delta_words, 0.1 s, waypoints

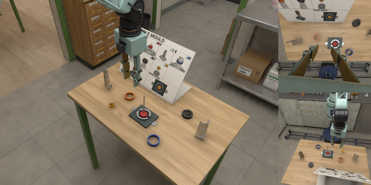R -33 689 815, 1 100 0, 64 0 -77, 61. Camera 897, 0 69 72, 100 0 0

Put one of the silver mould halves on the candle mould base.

R left 60 down 10 away 60 cw 7 open 7
